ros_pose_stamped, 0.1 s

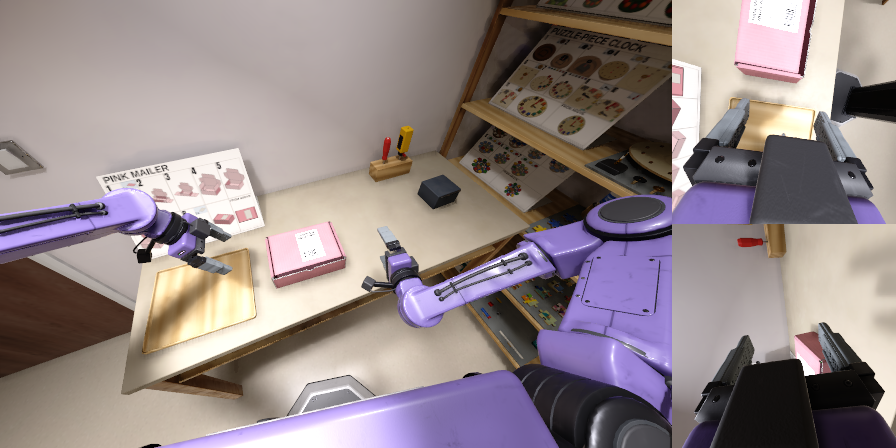R 459 -211 168, 96 0 -30, -29 -13 -95, 94. L 487 217 203, 7 -46 -88, -99 -14 -1, 94. Base. Camera 126 -13 693, 63 -11 -77, -17 -99 0
right_pose: {position: {x: 0.4589, y: -0.2111, z: 0.1679}, orientation: {x: -0.604, y: 0.532, z: -0.446, w: 0.392}}
right_gripper: {position: 0.0939}
left_pose: {position: {x: 0.4869, y: 0.2167, z: 0.2029}, orientation: {x: 0.732, y: -0.637, z: 0.184, w: 0.157}}
left_gripper: {position: 0.0939}
base: {forward: 0.0000, left: 0.0000, turn_left: 0.000}

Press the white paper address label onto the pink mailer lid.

finished: true
